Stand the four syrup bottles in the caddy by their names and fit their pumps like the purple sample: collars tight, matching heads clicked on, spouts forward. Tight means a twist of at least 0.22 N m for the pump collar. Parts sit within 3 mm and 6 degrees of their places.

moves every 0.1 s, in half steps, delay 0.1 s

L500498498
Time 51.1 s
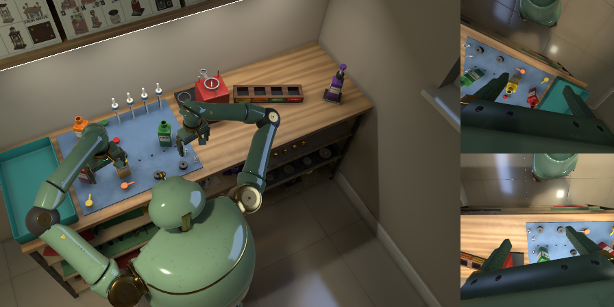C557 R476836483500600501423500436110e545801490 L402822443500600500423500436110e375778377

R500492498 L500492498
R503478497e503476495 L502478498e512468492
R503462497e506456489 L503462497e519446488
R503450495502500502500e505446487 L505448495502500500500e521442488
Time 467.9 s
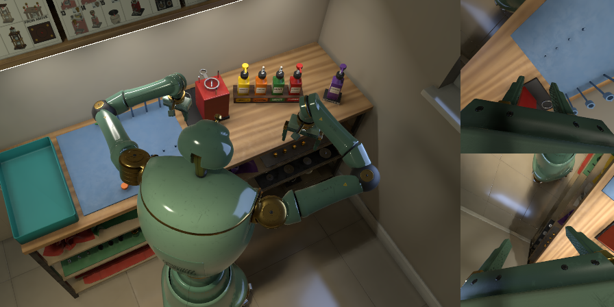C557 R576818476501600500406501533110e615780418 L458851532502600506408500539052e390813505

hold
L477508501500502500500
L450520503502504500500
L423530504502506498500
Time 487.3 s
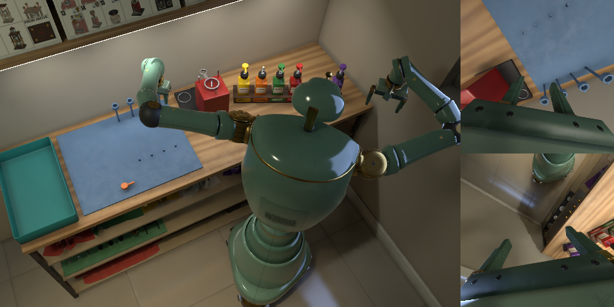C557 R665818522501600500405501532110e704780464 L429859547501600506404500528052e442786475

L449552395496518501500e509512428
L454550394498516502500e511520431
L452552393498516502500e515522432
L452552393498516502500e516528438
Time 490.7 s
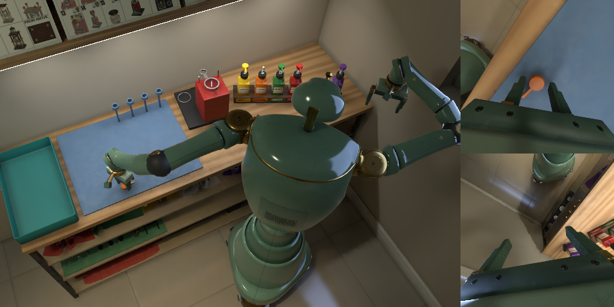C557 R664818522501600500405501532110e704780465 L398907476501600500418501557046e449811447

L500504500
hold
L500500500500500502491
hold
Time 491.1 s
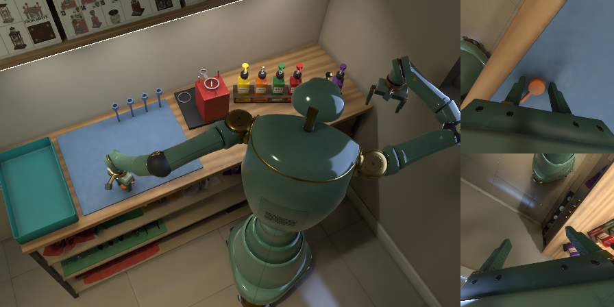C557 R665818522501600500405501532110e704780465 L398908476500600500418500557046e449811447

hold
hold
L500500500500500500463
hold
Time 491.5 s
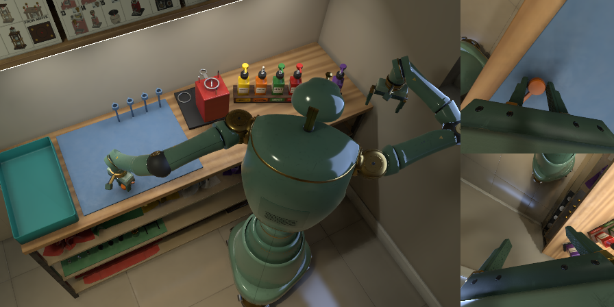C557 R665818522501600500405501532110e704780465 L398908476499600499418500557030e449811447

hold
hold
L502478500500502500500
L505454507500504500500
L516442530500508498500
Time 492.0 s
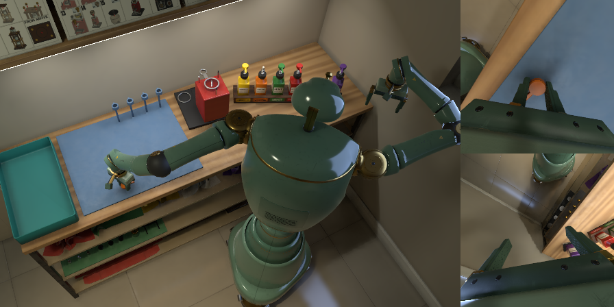C557 R664818522501600500405501532110e704780465 L398904476499600499419500559030e449807446

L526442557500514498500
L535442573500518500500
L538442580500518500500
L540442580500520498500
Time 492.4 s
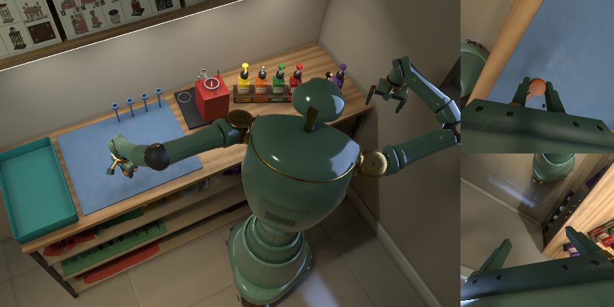C557 R665818522501600500405501532110e704780465 L404892489499600499426499567032e448795449

L540442580500522498500
L539442582500522498500e492472527
L539442582500524498500
L537444582500524498500
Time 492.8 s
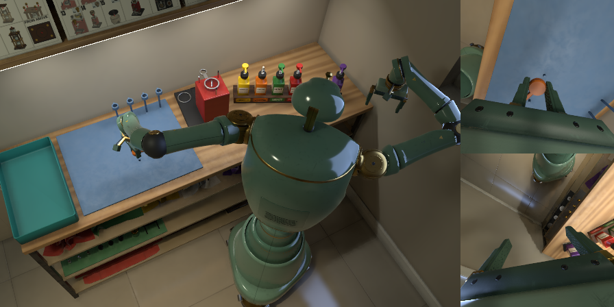C557 R665818522501600500405501532110e704779465 L412879507499600499438500578030e446788455

L539444582500526500500
L539442582500526500500
L539440582500526500500
L540442580502528498500e493494543
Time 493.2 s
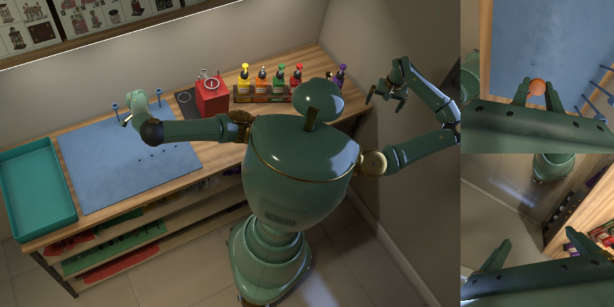C557 R665818522501600500405501532110e704779465 L422864528499600499457500590030e444782465

L538444580502528498500e492500545
L542444581500528500500e490500553
L546446580500528500500
L550450580500528500500
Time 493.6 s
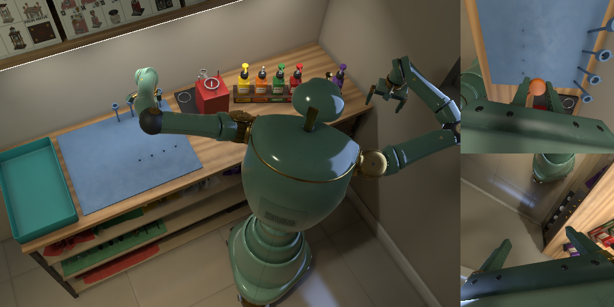C557 R665818522501600500405501532110e704779465 L431852546499600500478500598030e442782476

L554454579500530500500
L561456577500530500500
L568460574502530498500
L573466571502530498500
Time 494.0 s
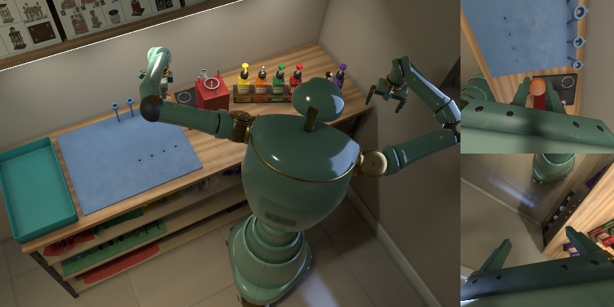C557 R665818522501600500405501532110e704779465 L445842563499600500501500600030e442784491

L575470570500528500500e505544579
L580474566500530500500
L584480563500530500500
L588486558500528500500
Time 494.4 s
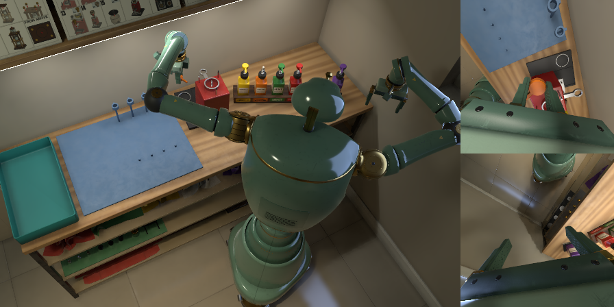C557 R665818522501600500405501532110e704780465 L463836578499600500524500597030e445796510

L590492554500528500500e543580595
L593496551502528500500e549552584
L598498548502528500500e552522579
L599502542502528500500e551506568
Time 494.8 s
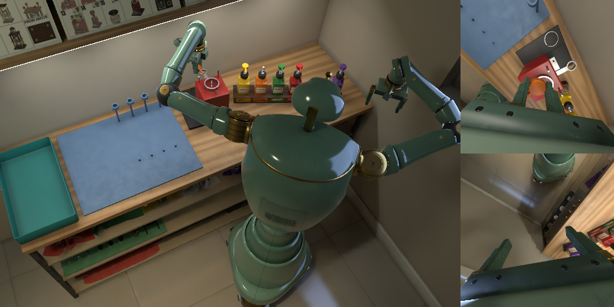C557 R664818523501600500405501532110e704779465 L483836590499600500544501590030e455808530

L600506540502528498500e550500560
L603510537500528498500e553494557
L601514532500526500500e554496551
L600514530502524500500e561504550
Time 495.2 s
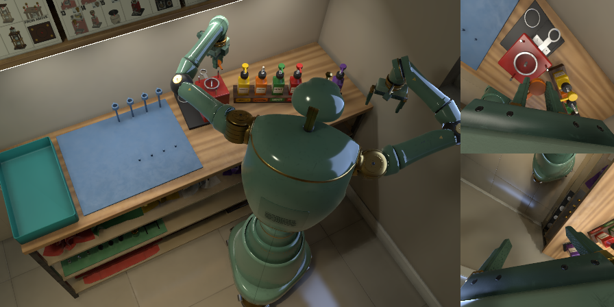C557 R665818522501600500405501532110e704780465 L506838598499600500562501578030e467807543

L601516532502524498500
L601516532500524498500
L602518530500522498500
L602516530502520498500
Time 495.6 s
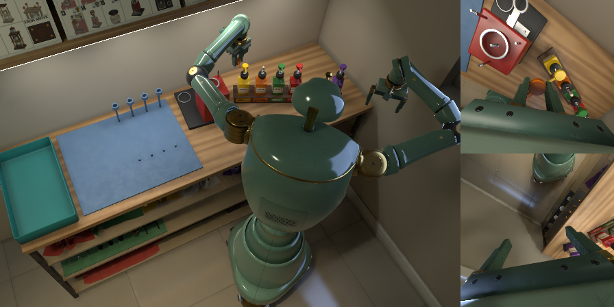C557 R665818523501600500405501532110e704780465 L528841606499600500575501566030e484810554

L599518532502520500500
L598520531500520500500
L590526528500516498500
L562536518502512498500
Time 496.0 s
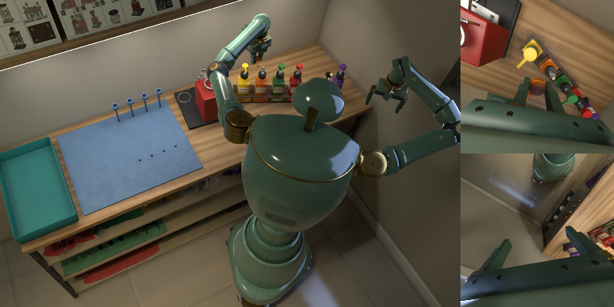C557 R665818523501600500405501532110e704780465 L550845613499600500584501554030e506812560

L529544508502508498500
L507528504502504498500
L498510500
hold
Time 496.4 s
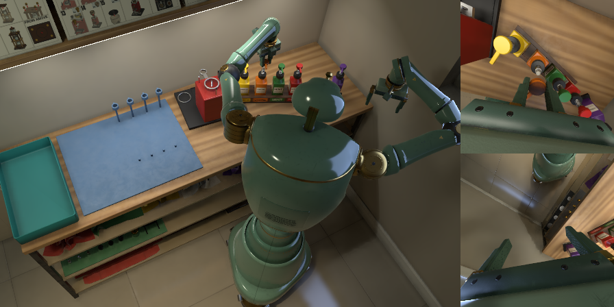C557 R664818523501600500405501532110e704780465 L554851614499600501586500551030e510816560

hold
hold
hold
L496512507500498500500
L493526515500496500500
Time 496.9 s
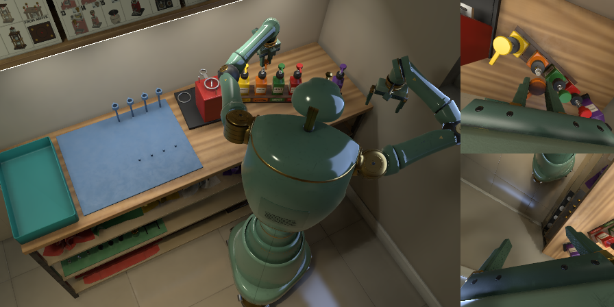C557 R665818522501600500405501532110e704780465 L554852614500600501586500551030e510817560

L494530511500496500500
L497524503
L498512500
hold
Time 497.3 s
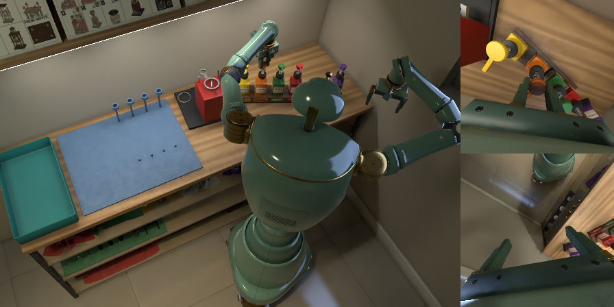C557 R665818522501600500405501532110e704780465 L553858616500600501585500553030e511819559

hold
hold
L500508500
L500514500
L500518500
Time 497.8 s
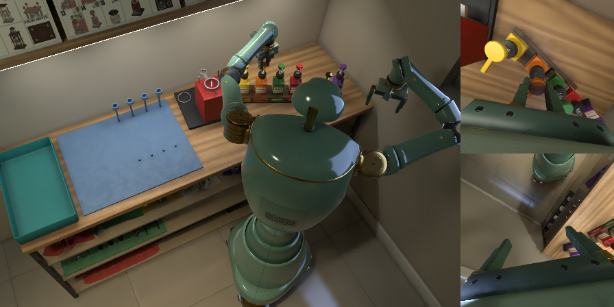C557 R665818522501600500405501532110e704780465 L553859616500600501585500553030e511820559

L500518500
L500518500
L500512500
hold
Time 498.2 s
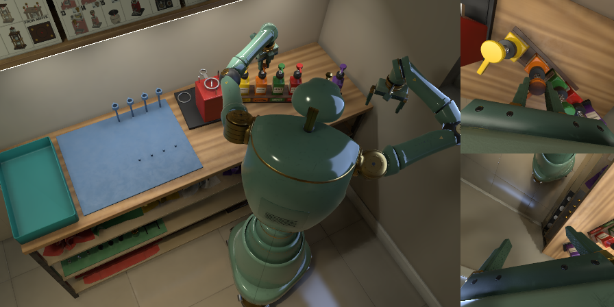C557 R665818522501600500405501532110e704780465 L553860616500600501585500553030e511821559

hold
L500504500
L500500500500500500518
hold
hold
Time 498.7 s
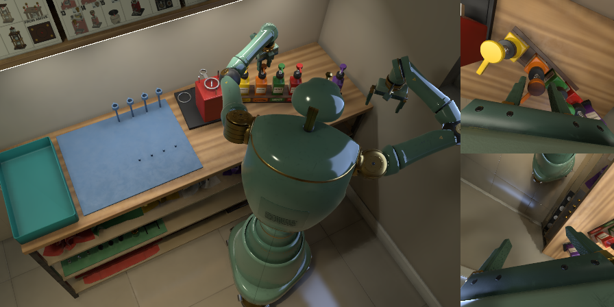C557 R665818523501600500405501532110e704780465 L553860616500600501585500553048e511821559

hold
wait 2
L498476500
L498450498
L498430491
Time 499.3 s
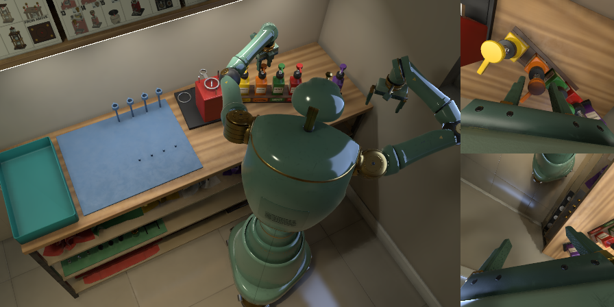C557 R665818523501600500405501532110e704780465 L553857616500600501585500553048e510818559

L496422483498500500506
L492428463
L486442444500500500516
L479460428
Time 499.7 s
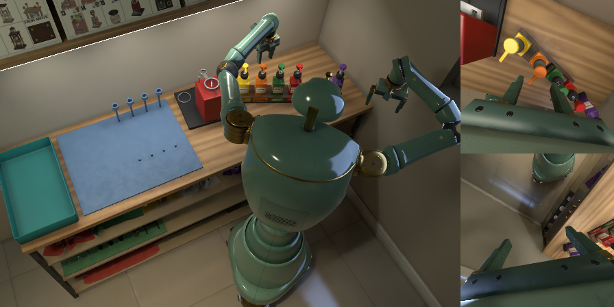C557 R665818523501600500405501532110e704780465 L551840609500600502585499553064e503809560

L477472419498500502510
L479476418e436464482
L481478420496500499506e439460479
L482484433e455470482
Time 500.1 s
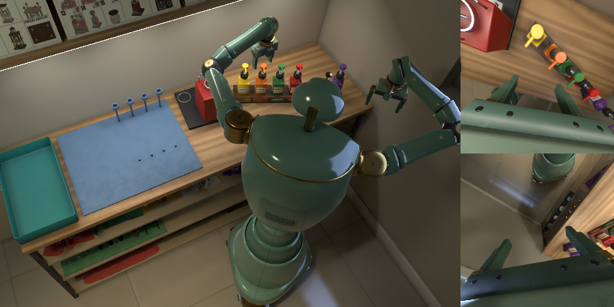C557 R665818522501600500405501532110e704780465 L546834591500600502585499553080e488802555

L486488450
L491494474
L498498491
hold
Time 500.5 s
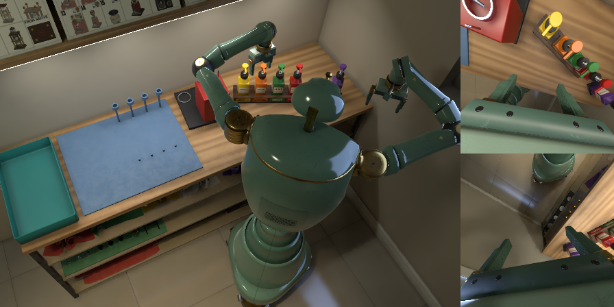C557 R665818522501600500405501532110e704780465 L544833585500600501585500553080e483800553

hold
hold
hold
hold
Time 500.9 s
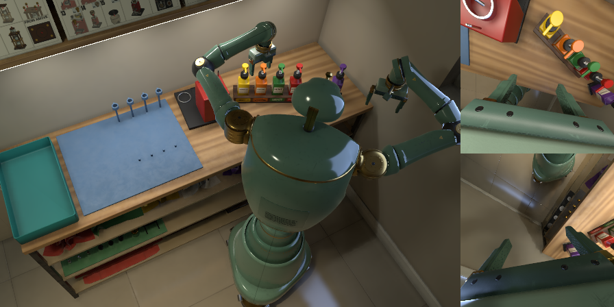C557 R665818522501600500405501532110e704780465 L544833585500600500585500553080e483800553

hold
hold
hold
hold
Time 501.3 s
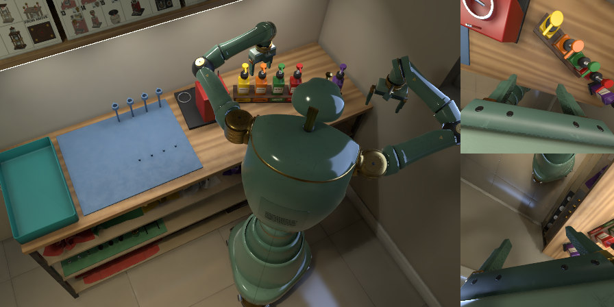C557 R665818522501600500405501532110e704780465 L545833585500600500585500553080e483800553

hold
hold
hold
hold
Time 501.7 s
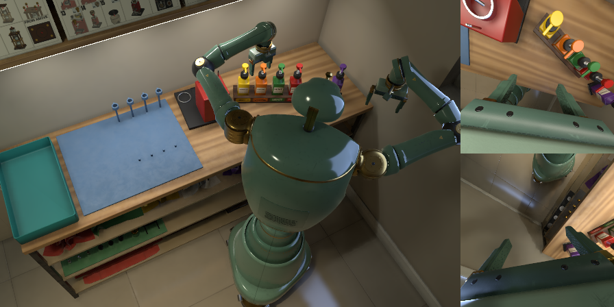C557 R665818522501600500405501532110e704780465 L545833585500600500585500553080e483800553

done
